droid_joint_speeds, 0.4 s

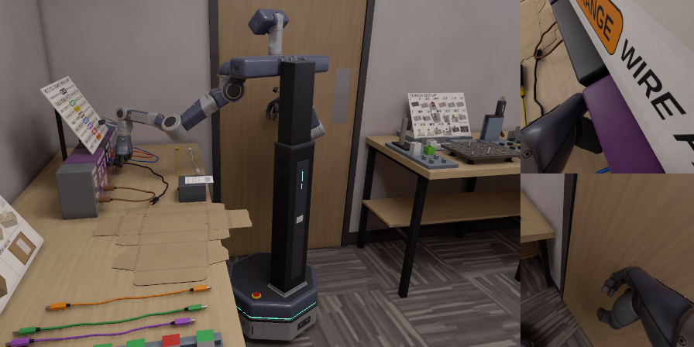R joints 95 30 -61 123 50 -95 4, 379 -331 172, 2 20 -98, 100 -9 0, 28, tips 15 25 124, 24 68 125, 6 69 125, -10 40 66, -21 39 60. L joints 61 60 -58 50 33 -94 135, 482 587 55, 45 -5 -89, 80 -43 42, 15, tips 13 -31 124, 24 -61 125, 6 -61 125, -10 -43 56, -22 -42 50. Torso joints 653. Base. Camera -1272 1283 667, 69 -64 -35, -67 -74 2

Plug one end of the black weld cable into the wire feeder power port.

[0.00, 0.00, 0.00, 0.00, 0.00, 0.00, 0.00, 0.70, 0.000, 0.000, 0.000, 0.000, 0.000, 0.000, 0.000, 0.000, 0.000, 0.000, 0.000, 0.000, 0.000, 0.000, 0.000, 0.00, 0.00, 0.00, 0.01, 0.00, -0.01, 0.00, 0.76, -0.005, 0.054, 0.015, 0.004, -0.032, 0.007, 0.001, -0.035, 0.009, 0.000, 0.000, 0.000, 0.000, 0.000, 0.000, 0.000, 0.000, 0.000, 0.000]
